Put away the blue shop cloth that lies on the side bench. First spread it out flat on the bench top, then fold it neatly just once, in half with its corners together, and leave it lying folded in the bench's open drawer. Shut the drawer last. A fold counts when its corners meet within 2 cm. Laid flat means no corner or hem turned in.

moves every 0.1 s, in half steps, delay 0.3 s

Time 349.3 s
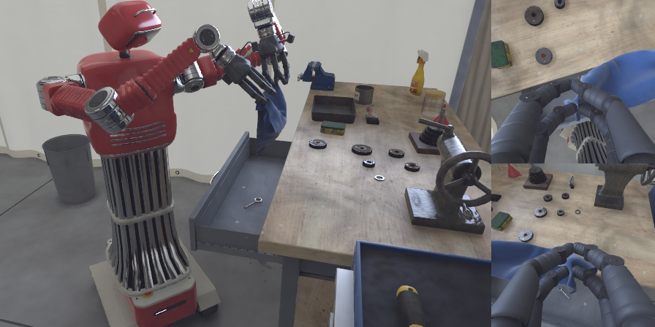C527 R518585526574567501501500400000t518496648i518506649m482504646r482488647e409589502 L530586573529594482448500415000t518502647i518492648m482499645r482515646e528573651

hold
hold
hold
hold
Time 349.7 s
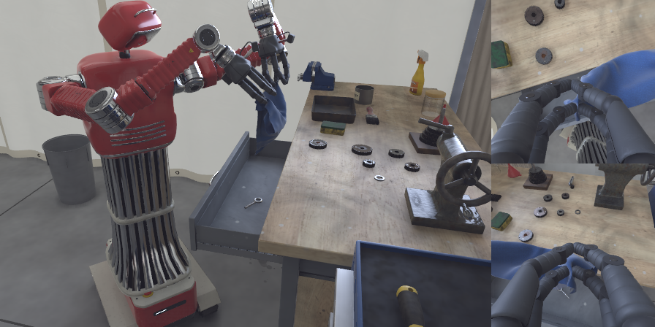C527 R518585526574567501501500400000t518496648i518506649m482504646r482488647e409589502 L530586573529594482448500415000t518502647i518492648m482499645r482515646e528573651

hold
hold
hold
hold
hold
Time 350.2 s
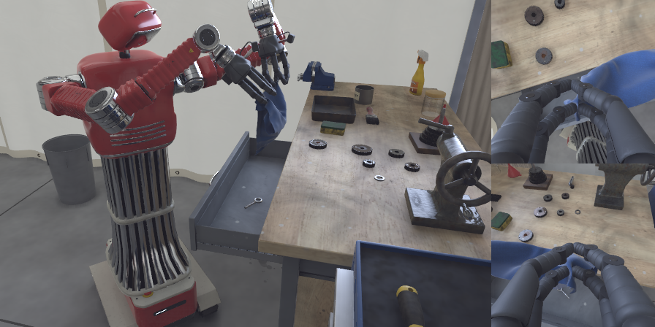C527 R518585526574567501501500400000t518496648i518506649m482504646r482488647e409589502 L530586573529594482448500415000t518502647i518492648m482499645r482515646e528573651

hold
hold
hold
hold
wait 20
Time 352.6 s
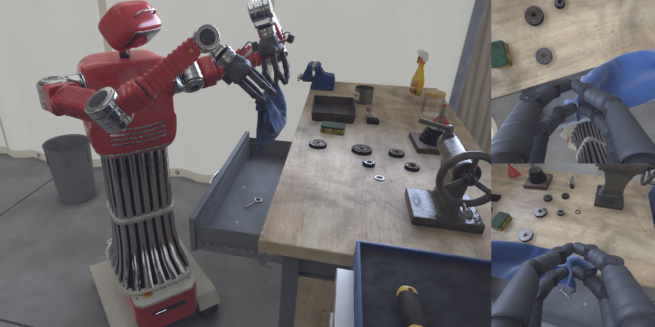C527 R518585526574567501501500400000t518496648i518506649m482504646r482488647e409589502 L530586573529594482448500415000t518502647i518492648m482499645r482515646e528573651

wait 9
R500500500 L502498501
R508508496500500494500 L509508497
R515518492502500488500 L520518492
R524526483501502484500 L531526483
R533528475500502479500e489538488 L540528475
R538522468499504479500e494536494 L545522466499500497500
R540514460499506479500e498530499 L546510460
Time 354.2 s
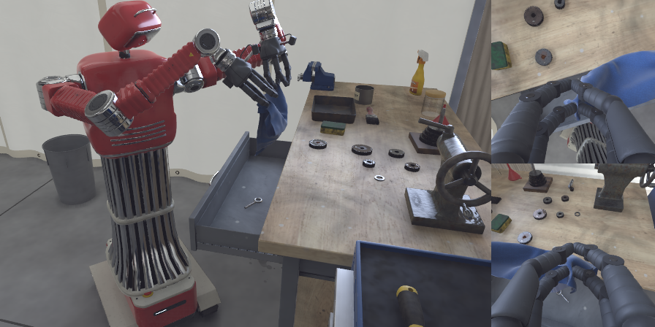C527 R519587525577564501501500400000t518496648i518506649m482504646r482488647e408592501 L532588572529594482448500415000t518502647i518492648m482499645r482515646e528574651

R541510458500506481500 L545504458497500497500
R541508457498506480500 L546504456497500495500
R541508457498506480500 L546504456497500495500
R541506457498506480500 L546502456497500497500e502484469
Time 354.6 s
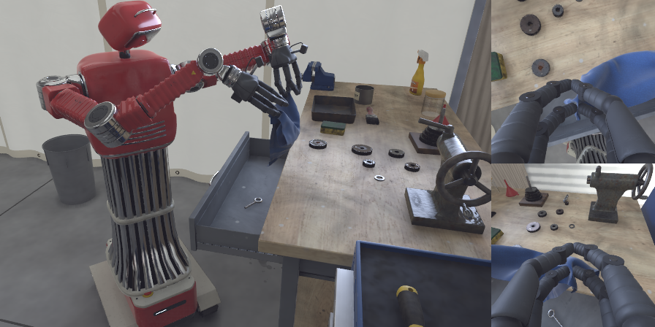C527 R528592518586552499498500400000t518496648i518506649m482504646r482488647e407599500 L542593565530594482448500414000t518502647i518492648m482499645r482515646e529575648

R539506458499506483500 L546502456497500497500
R539508458499506483500 L543502457497500495500
R537512457498506480500 L543506457497500495500
R532518460497506482500 L543512457497500497500
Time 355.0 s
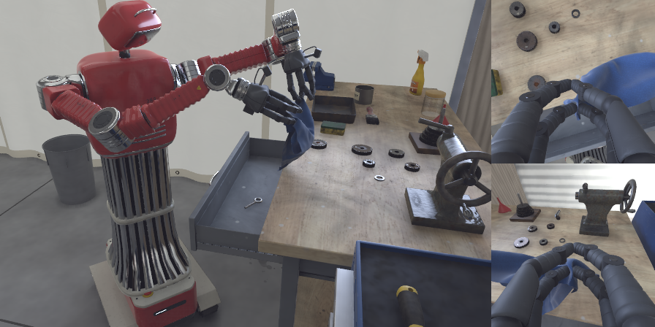C527 R537594508592540495494500400000t518496648i518506649m482504646r482488647e409604502 L552594555532593481448500414000t518502647i518492648m482499645r482515646e530572641

R524526464498506487500 L538520460497500497500
R516532469501506492500e504512508 L534526460
R509540471499504496500 L529532463
R507540473499504496500 L526534464
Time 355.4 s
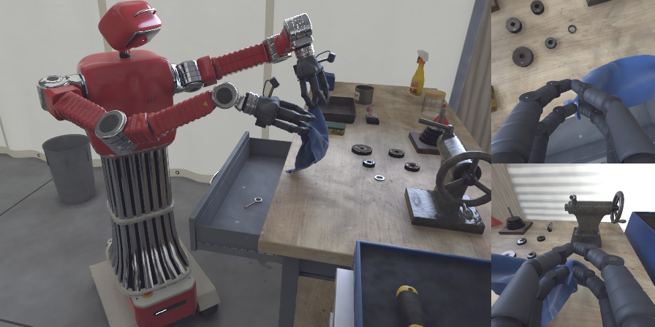C527 R545597499595528490490500400000t518496648i518506649m482504646r482488647e411607506 L561596545534592480448500414000t518502647i518492648m482499645r482515646e531570634

R505538477 L522530469
R506530483499502497500 L518524476
R501514492 L508512488
hold
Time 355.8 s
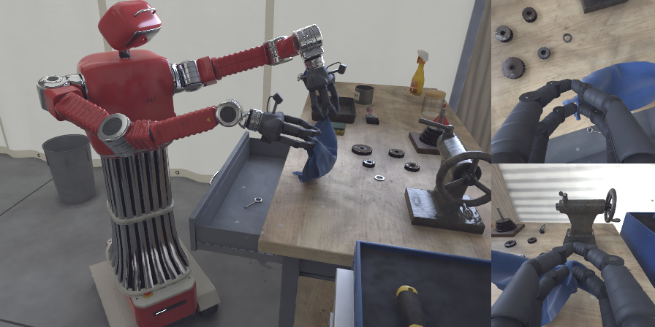C527 R548605492596524487487500401000t518496648i518506649m482504646r482488647e412610507 L568603537534592479448500414000t518502647i518492648m482499645r482515646e532571627

R497496501
hold
hold
hold
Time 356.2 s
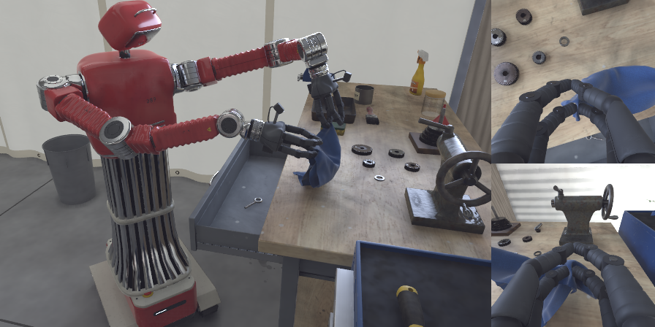C527 R549609490596522486486500401000t518496648i518506649m482504646r482488647e412612508 L571607533535591479448500414000t518502647i518492648m482499645r482515646e532572623

L499496502
hold
hold
hold
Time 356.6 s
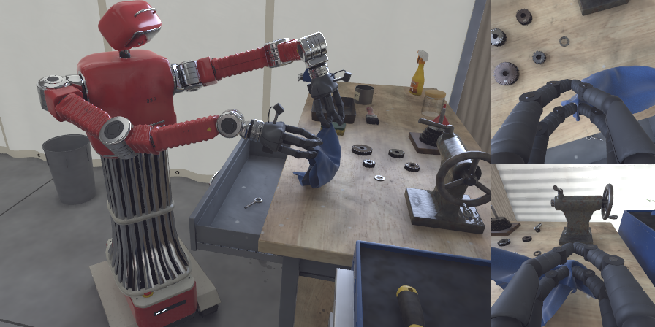C527 R549609489596523486486500401000t518496648i518506649m482504646r482488647e412612508 L571607533535591479448500414000t518502647i518492648m482499645r482515646e532572624

hold
hold
R499496502
hold
hold
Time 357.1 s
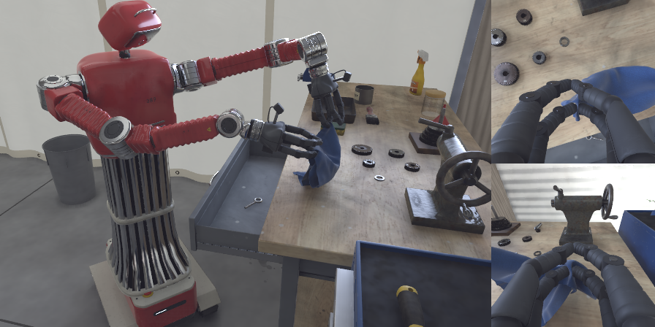C527 R549609489596523486486500401000t518496648i518506649m482504646r482488647e412612508 L571607533535591479448500414000t518502647i518492648m482499645r482515646e532572624

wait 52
R497498501 L498498499
R494506494501500503500 L502504488
R488516486501500504500 L504510474
R481526475502498507500 L505516459
R476532469501498509500 L505520451
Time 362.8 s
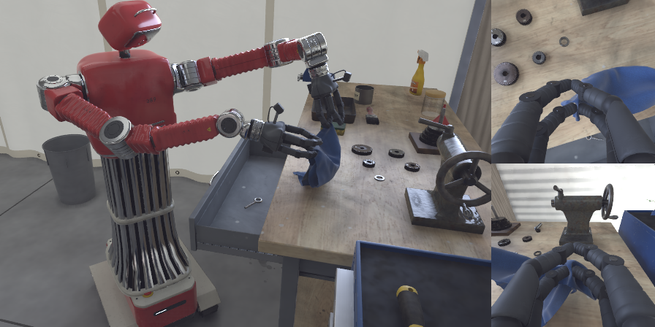C527 R549609489596523486486500401000t518496648i518506649m482504646r482488647e412612508 L571607533535591479448500414000t518502647i518492648m482499645r482515646e532572623

R473536466501496509500 L502524448e493496449
R473538466501496509500 L499524451500502500500
R472536468502496513500 L489524461
R471536472501496517500 L480528470501500503500
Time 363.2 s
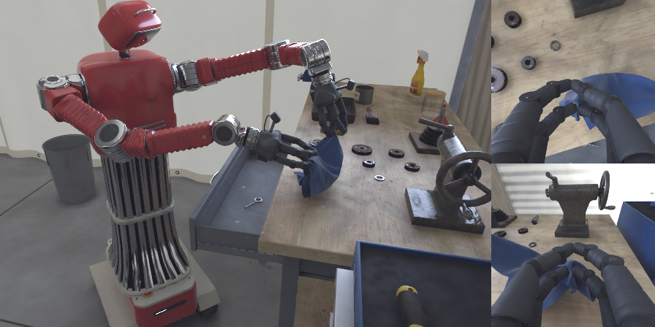C527 R545616484595528488487500401000t518496648i518506649m482504646r482488647e410614505 L572612524535592479448500414000t518502647i518492648m482499645r482515646e531572616

R472536476500494519500 L473530479
R472538476502494520500 L469530486501500503500
R477532480501494517500 L467530491501500503500
R482526486500494513500 L465530497501500504500
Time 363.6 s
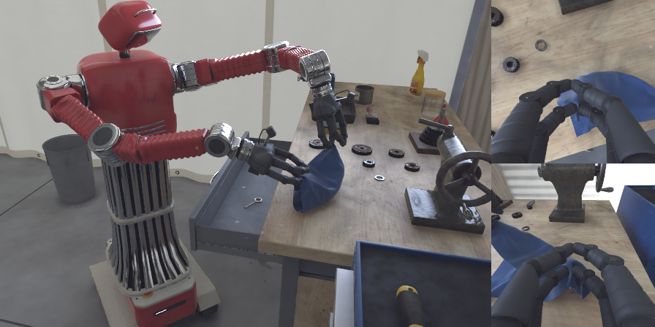C527 R539625477592538491490500400000t518496648i518506649m482504646r482488647e406615502 L570618516533592480448500415000t518502647i518492648m482499645r482515646e530573607

R487520494501496509500 L465530505501500504500
R492516498500496506500 L465528512503500505500
R496510501501496504500 L469524513
R496508501 L475520511501500503500
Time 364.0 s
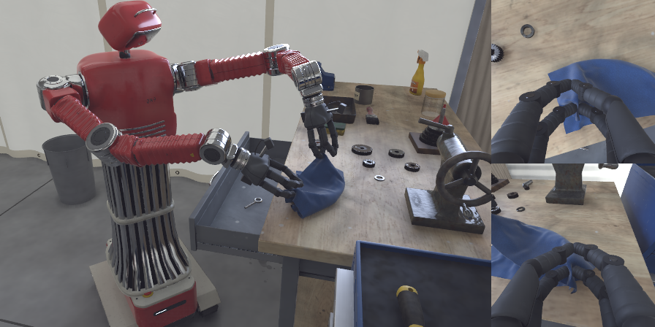C527 R535633473588548495495500400000t518496648i518506649m482504646r482488647e405614501 L563625514531593481448500415000t518502647i518492648m482499645r482515646e530575606

R496502501499498502500 L485510508
R497500501
hold
hold
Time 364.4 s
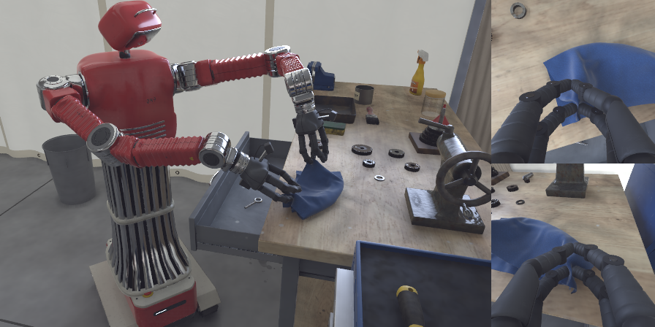C527 R534636473587550497497501400000t518496648i518506649m482504646r482488647e406615501 L557631516529594482448500415000t518502647i518492648m482499645r482515646e531577608

hold
hold
hold
hold
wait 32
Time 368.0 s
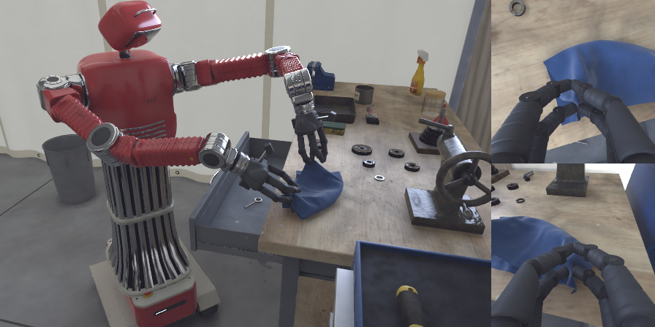C527 R534636473586550498497500400000t518496648i518506649m482504646r482488647e406615501 L557631516529594482448500415000t518502647i518492648m482499645r482515646e531577609

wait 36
R500498500 L492508504
R503502499 L486522506
R505504497 L480532508
R507506498 L479532508
R504504499 L482528503
R503504499 L488524498
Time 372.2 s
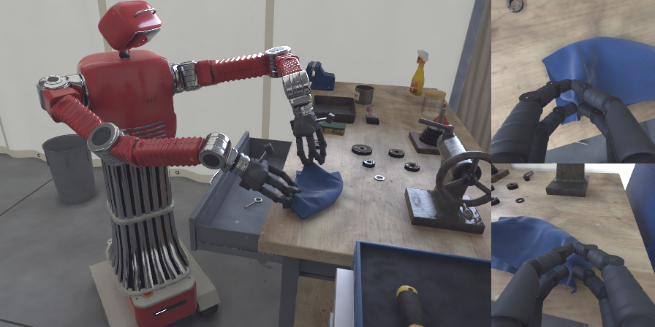C527 R534636473586550498497500400000t518496648i518506649m482504646r482488647e406614502 L555633517529594482448500415000t518502647i518492648m482499645r482515646e532578609

R501504496 L492520493
R503504499 L494518492
R502502501 L496516494
R500500500 L497512501e499500496
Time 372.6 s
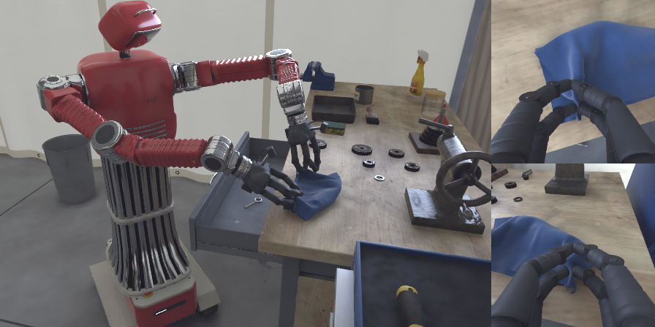C527 R535638472586550498497500400000t518496648i518506649m482504646r482488647e408614504 L552640517529594482448500415000t518502647i518492648m482499645r482515646e532580610

L499506504
hold
hold
R499498502
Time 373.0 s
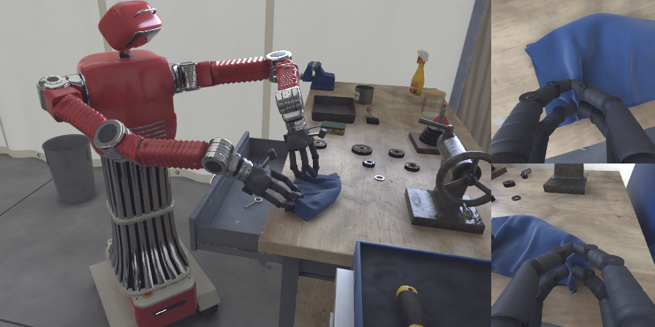C527 R536639471586550498497500400000t518496648i518506649m482504646r482488647e409613505 L551644516529594482448500415000t518502647i518492648m482499645r482515646e532581608

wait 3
L499496504t500485491i500523487m500517490r500481492
L500496506t500497496i500510493m500503496r500491496
L502496507t500515499i500492498m500485500r500504500
L502498507t500520499i500482499m500476501r500511501
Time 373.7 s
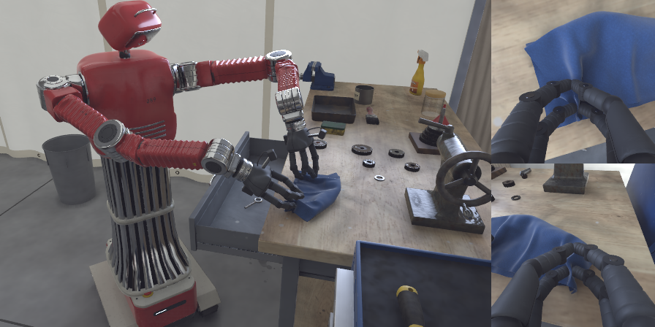C527 R536639471586550498497500400000t518496648i518506649m482504646r482488647e409613505 L551644516529594482448500415000t518502647i518492648m482499645r482515646e532581608

L500498506t500519501i500482501m500476502r500514502
L500496506m500486501r500509501
L500496506t500504500
L500496506m500499500
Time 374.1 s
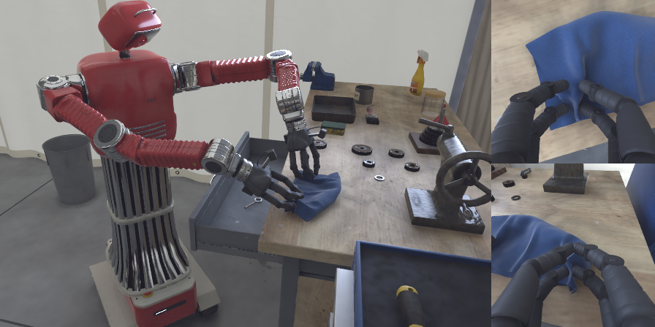C527 R536639471586550498497500400000t518496648i518506649m482504646r482488647e409613505 L552644517529594482448500415020t518519646i518483646m482483646r482520646e532581609

L500498506
L500496506
L500498506
L500496506
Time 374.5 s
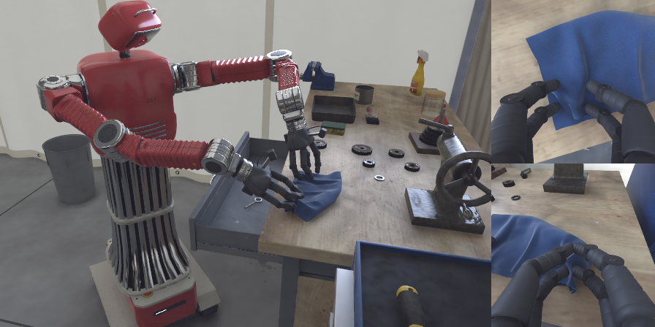C527 R536639471586550498497500400000t518496648i518506649m482504646r482488647e409613505 L552644518529594482448500415034t518525646i518475647m482474646r482526646e533581610

hold
hold
L499498502
hold
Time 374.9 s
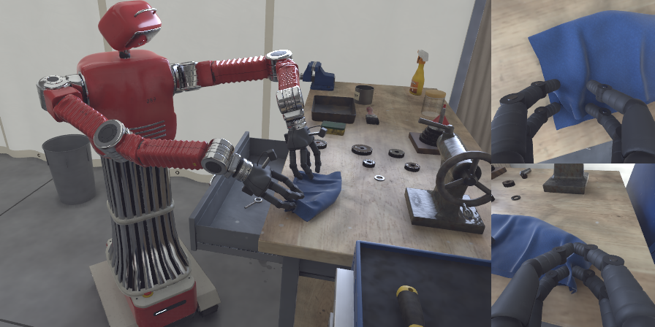C527 R536639471586550498497500400000t518496648i518506649m482504646r482488647e409613505 L552644519529594482448500415034t518525646i518475647m482474646r482526646e533581611

hold
Lr500499500
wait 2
L500488500t500502500i500498500m500499500r500501501
L501478498t500505500i500495500m500495500r500505501
L502466494t500505500i500495500r500506500
L502462492i500496500r500504500
L502466494
L501474496
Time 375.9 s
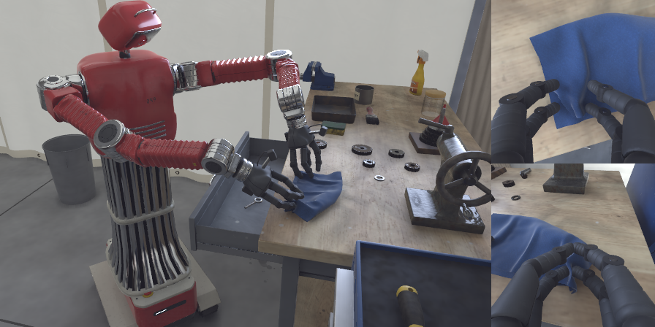C527 R536639471586550498497500400000t518496648i518506649m482504646r482488647e409613505 L552643519529594482448500415038t518527646i518473647m482473646r482527647e533581611

L499484497
L498490499
hold
hold
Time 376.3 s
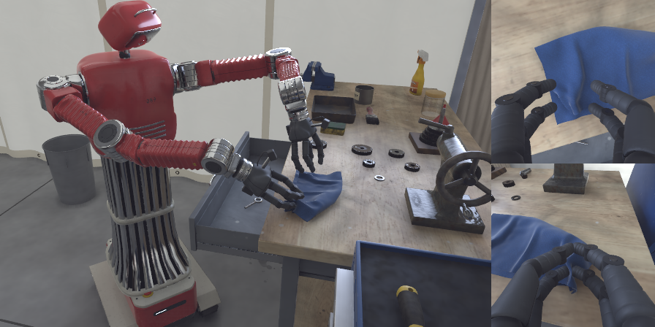C527 R536639471586550498497500400000t518496648i518506649m482504646r482488647e409613505 L553636517529594482448500415045t518531646i518469647m482469646r482531647e532579610

hold
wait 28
L497504501501494498500t500498500i500503500m500502500r500497500
L495512503501488498500t500494500i500506500m500506500r500493500
L492520504500484500500t500491500i500509500m500509500r500494500
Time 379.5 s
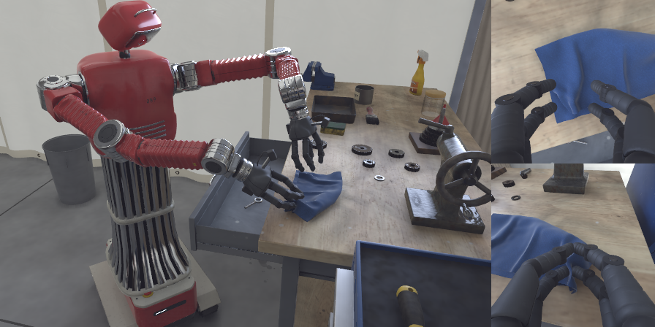C527 R536639471586550498497500400000t518496648i518506649m482504646r482488647e409613505 L553636517529594482448500415045t518531646i518469647m482469646r482531647e532578610

L492522506500482500500t500495500i500505500m500505500r500494500
L494520504500486500500t500495500i500505500m500505500r500494500
L497516503t500499499i500503499r500497499
L497514501500498500500t500494498i500510497m500509497r500491497
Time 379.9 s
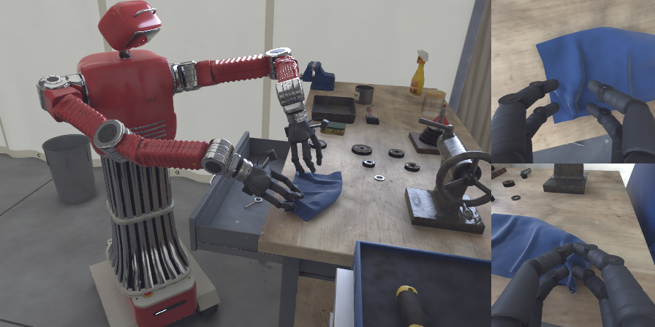C527 R536639471586550498497500400000t518496648i518506649m482504646r482488647e409613505 L552638517531594484454500411034t518525646i518474647m482474646r482526647e532579609

L499514502t500499500i500502500m500502500r500499500
L497508501t500498500i500504499m500504499r500495499
Lt500493498i500510497m500510497r500489497
Lt500501500i500500501m500500501r500500501
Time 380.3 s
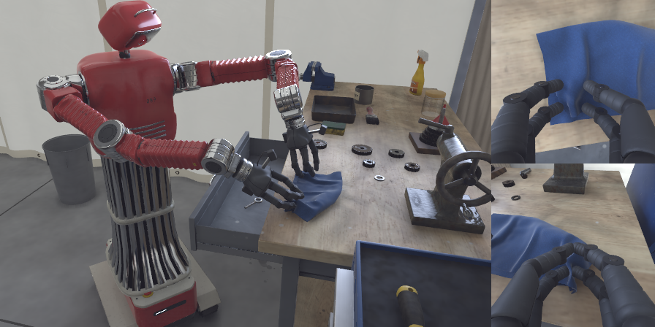C527 R536639471586550498497500400000t518496648i518506649m482504646r482488647e409613505 L552643518532594487460500408023t518520645i518481646m482480646r482520646e532581608

Lt500503502i500495502m500495502r500506502
Lt500505502
hold
hold
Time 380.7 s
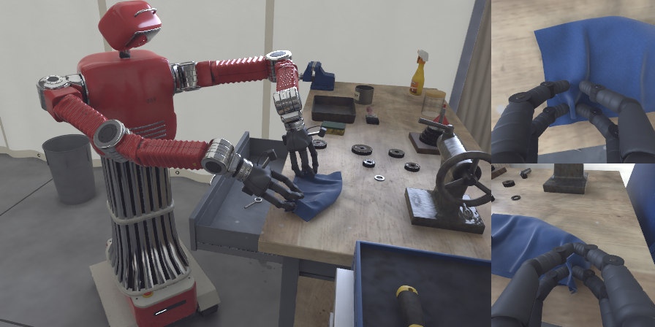C527 R536639471586550498497500400000t518496648i518506649m482504646r482488647e409613505 L552644518532594487460500408011t518515644i518488644m482487644r482512644e532581608

L500498500t500497500i500503500m500503500r500497500
L499498497t500495500i500504500m500505500r500495500
Li500505500r500495500
L499496497t500495500i500505500m500505500r500495500
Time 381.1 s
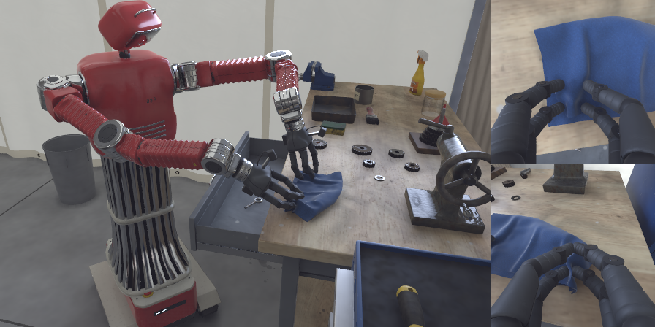C527 R536639471586550498497500400000t518496648i518506649m482504646r482488647e409613505 L552644518532594487460500408023t518520646i518481646m482480646r482520647e532581608

L499496497t500495500i500505500m500505500r500495500
Lt500495500i500505500m500505500r500495500
L496498499t500495500i500505500m500505500r500495500
L498498499t500495500i500505500m500505500r500495500
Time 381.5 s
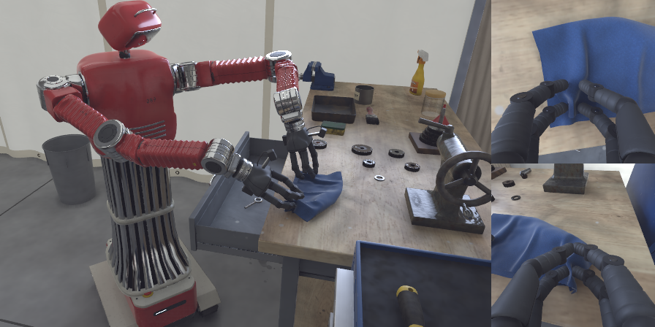C527 R536639471586550498497500400000t518496648i518506649m482504646r482488647e409613505 L552644517532594487460500408011t518514646i518486646m482486647r482514647e532581607

Lt500495500i500505500m500505500r500495500
L500496500t500495500i500505500m500505500r500494500
Lt500495500i500505500m500506500r500494500
Lt500494499i500507499m500507499r500492499
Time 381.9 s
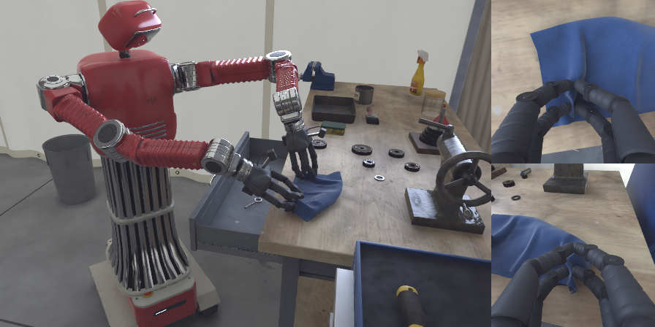C527 R536639471586550498497500400000t518496648i518506649m482504646r482488647e409613505 L551644517532594487460500408000t518507647i518492647m482491647r482509647e532581606

Lt500497499i500505498m500506498r500494498
L499500502t500492496i500513494m500514494r500486494
Lt500487493i500519490m500521489r500480489
Lt500484492i500523488m500525487r500476487
hold
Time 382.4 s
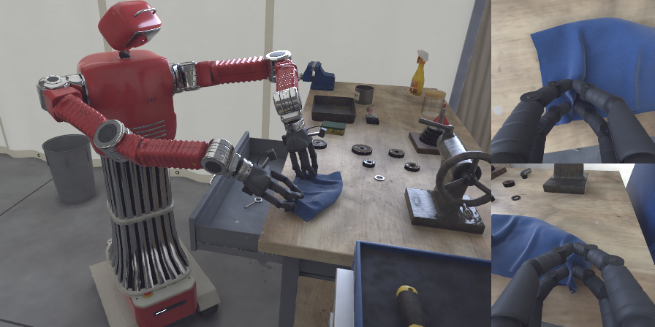C527 R536639471586550498497500400000t518496648i518506649m482504646r482488647e409613505 L551644516532594487460500408000t518504647i518494648m482491648r482508648e532581606

L499498502
L497490503e498490499
L494480504
L489474507500498500500
L488478511
L488492511
L491504510
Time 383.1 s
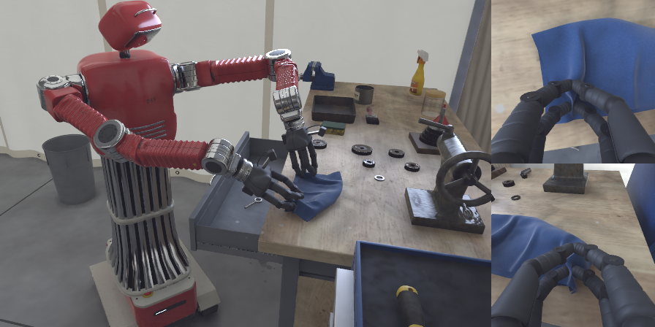C527 R536639471586550498497500400000t518496647i518506649m482504646r482488647e409613505 L551642517532594487460500408000t518504647i518494648m482491648r482508648e531579607

hold
hold
hold
L497498501
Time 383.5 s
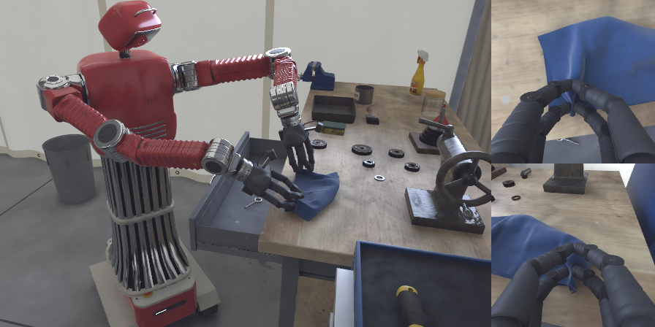C527 R536639471586550498497500400000t518496648i518506649m482504646r482488647e409613505 L549641519532594487461500408000t518504647i518494648m482491648r482508648e532579608

hold
hold
hold
L499496502
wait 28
L499502502
L499506502497502501500
L501510498
L500510494
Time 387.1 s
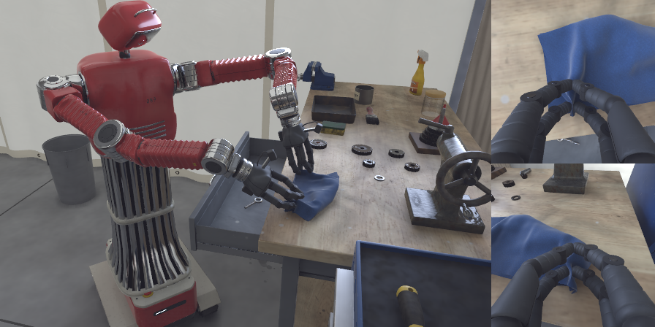C527 R536639471586550498497500400000t518496648i518506649m482504646r482488647e409613505 L548641519532594487461500408000t518504647i518494648m482491648r482508648e532579608

L497508495
L498506499
L500506506
L503506511
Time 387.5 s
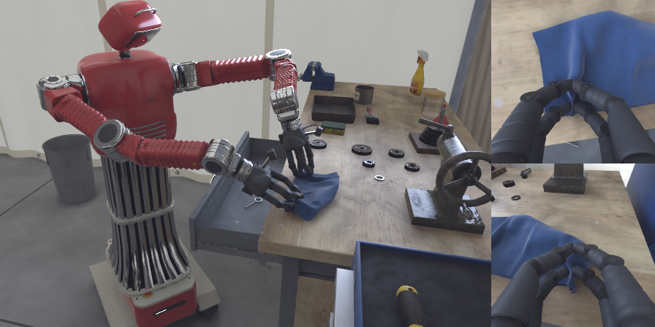C527 R536639471586550498497500400000t518496648i518506649m482504646r482488647e409613505 L549644518531594486460499408000t518504647i518494648m482491648r482508648e532580608

L503506511
hold
Lm500524488
hold
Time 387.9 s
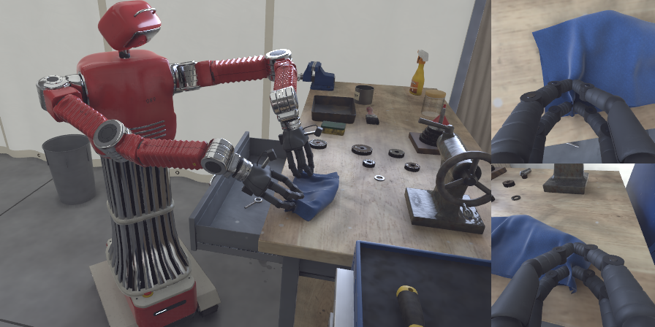C527 R536639471586550498497500400000t518496648i518506649m482504646r482488647e409613505 L549644518531594485460499408000t518504647i518494648m482492648r482508648e532580609

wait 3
L499504508t500488494i500520490m500521489r500479489
L501504511t500500497i500506495m500508494r500492494
L503506511t500515500i500489499m500491498r500510498
L503504511t500518500i500481500m500483499r500517499
L501500511t500517500m500481500r500519500
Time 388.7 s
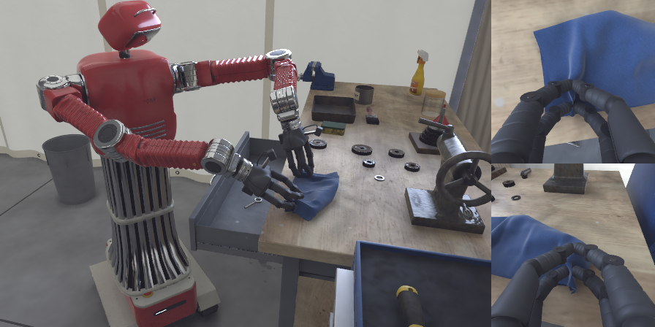C527 R536639471586550498497500400000t518496648i518506649m482504646r482488647e409613505 L549644519531594485460499408000t518504647i518494648m482492648r482508648e532580609

L501500509i500489500m500482501r500517501
L501500509t500503500m500490501r500513501
L501500509r500509501
L501500509
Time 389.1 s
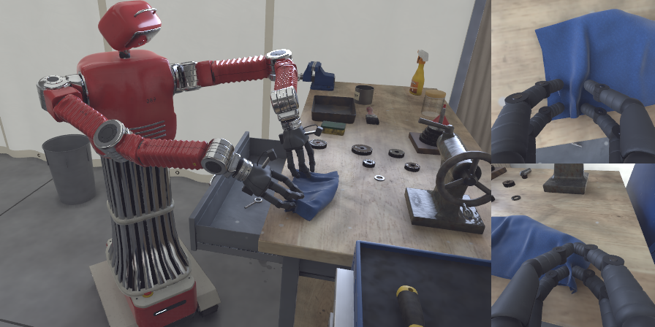C527 R536639471586550498497500400000t518496648i518506649m482504646r482488647e409613505 L549645521531594486460499408030t518523646i518478647m482477646r482522646e533581611

L501500509
L501500509m500498501r500503501
L501500509r500501501
Lm500499501r500499501
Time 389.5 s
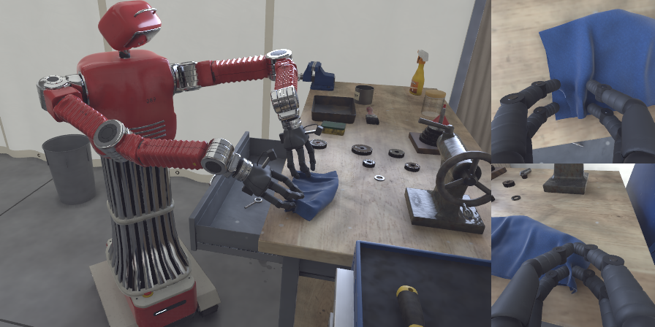C527 R536639471586550498497500400000t518496648i518506649m482504646r482488647e409613505 L550645522531594486460499408033t518525647i518475646m482473646r482529646e533581612

Lr500497501
Lm500500501r500495500
Lm500501500r500495500
Lr500495500
Lm500501500r500495500
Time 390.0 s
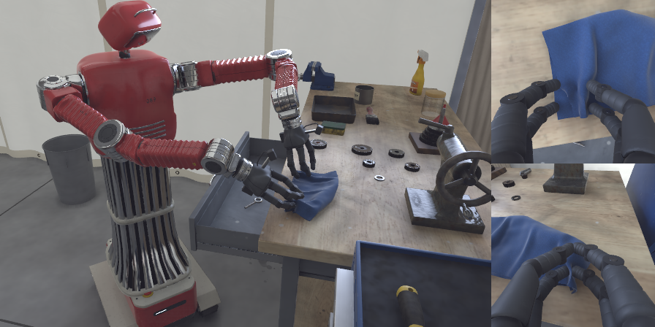C527 R536639471586550498497500400000t518496648i518506649m482504646r482488647e409613505 L550644523531594485460499408033t518525647i518475646m482472647r482531647e533581613

Lm500502500
L501498503t500503500i500497500m500499500r500499500
L504488499503500499500t500506500i500494500m500495500r500504500
L508476494r500506500
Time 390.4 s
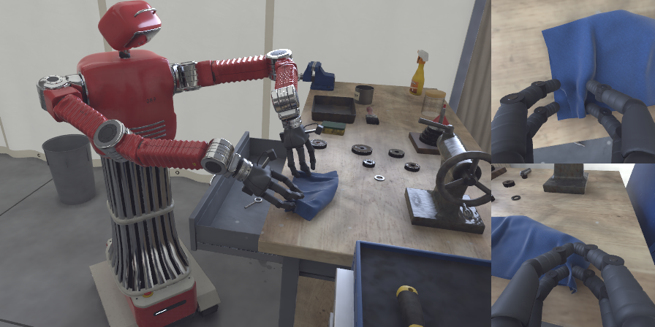C527 R536639471586550498497500400000t518496648i518506649m482504646r482488647e409613505 L550644523531594486460499408033t518525647i518475646m482473647r482527647e533581613

L508466488m500497500
L507464485
L504466482501500498500
L500474485
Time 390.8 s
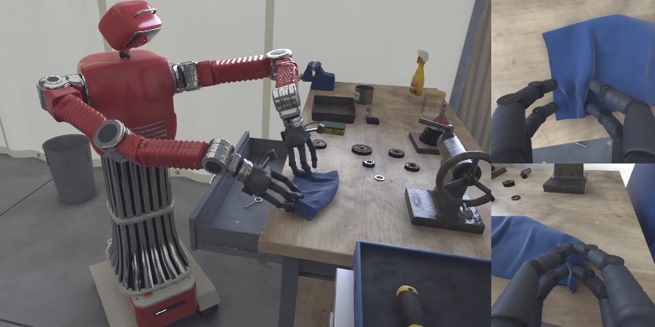C527 R536639471586550498497500400000t518496648i518506649m482504646r482488647e409613505 L551642522531594487460500408043t518530647i518471647m482470647r482528647e533580612

L499484491
hold
L499496502
hold
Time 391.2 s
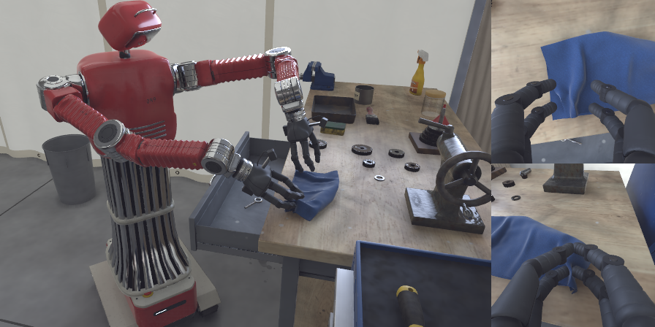C527 R536639471586550498497500400000t518496648i518506649m482504646r482488647e409613505 L552636519532594487460501408045t518531647i518469647m482469647r482531647e532578609

hold
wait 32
L495504503500496500500t500498500i500502500m500503500r500497500
L493514502500490500500t500494500i500505500m500506500r500494500
L491522503499486502500t500491500i500509500r500491500
